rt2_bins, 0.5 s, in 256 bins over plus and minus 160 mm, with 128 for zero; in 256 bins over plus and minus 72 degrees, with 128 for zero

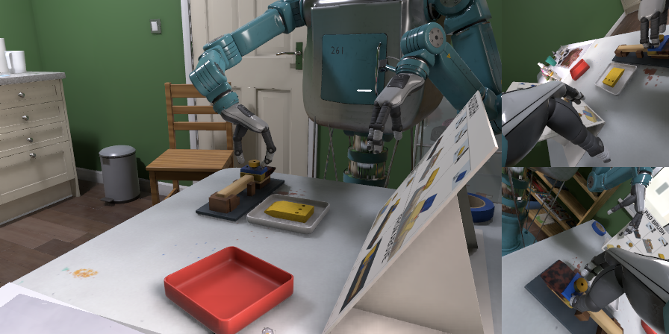R 495 -53 819, 0 -1 -100, -36 93 -1, 45, tips 15 17 125, 21 77 125, 4 77 125. L 388 232 891, 0 0 -100, -100 0 0, 96, tips 15 12 123, 21 -106 124, 4 -106 125. Base. Camera 1188 586 1098, -70 -65 -30, -68 73 -2

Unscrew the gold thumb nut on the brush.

0 126 128 127 128 128 62 135 128 128 128 128 128 128 128 128 128 128 128 128 128 128 128 0 128 128 128 128 128 128 128 128 128 128 128 128
